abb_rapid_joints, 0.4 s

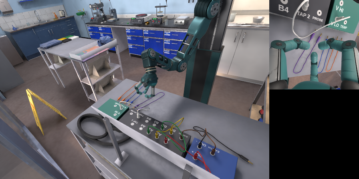R joints 26 25 103 35 -110 90, 531 -173 963, 29 -27 -92, -29 -94 19, 24, tips 0 -20 136, 17 10 137, -17 10 137. Torso joints 714. Base. Camera 1043 224 1503, -59 -54 -60, -59 79 -12
MoveAbsJ [25.8,25.0,102.9,34.7,-110.4,89.8], vmax, fine, tool0;
g_MoveTo 23.7;
Set_thumb [0.0,-20.4,136.4];
Set_index [17.3,10.0,136.6];
Set_middle [-17.4,10.1,136.8];
Set_torso [714.2];
Set_base [0.0,0.0,0.0];

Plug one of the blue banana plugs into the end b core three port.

MoveAbsJ [38.1,20.4,99.0,39.4,-108.8,61.0], vmax, fine, tool0;
g_MoveTo 24.0;
Set_thumb [0.0,-20.3,136.4];
Set_index [17.6,10.7,136.3];
Set_middle [-17.1,10.3,136.8];
Set_base [-0.1,0.0,0.0];
